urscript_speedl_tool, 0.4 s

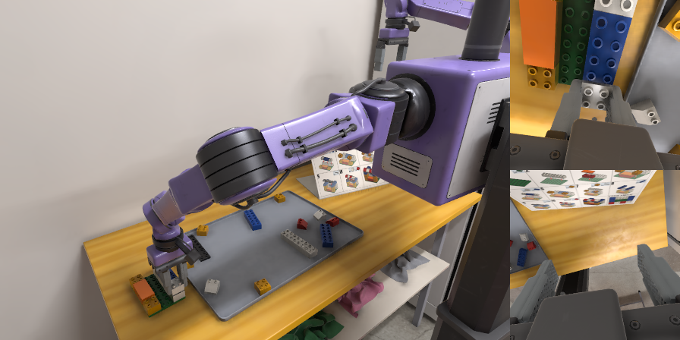R 471 166 1190, 0 100 0, 88 0 47, 94. L -206 592 602, 0 100 0, 79 0 62, 31. Base. Camera 640, -1 43 90, 100 2 0

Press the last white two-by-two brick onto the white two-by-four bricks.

speedl(in_tool([0.000, 0.000, 0.000, 0.00, 0.00, 0.00]), a=5) # right
rq_move(0) # right
speedl(in_tool([0.001, 0.001, 0.029, 0.00, 0.00, 0.00]), a=5) # left
rq_move(255) # left
set_base([0.000, 0.000, 0.000])
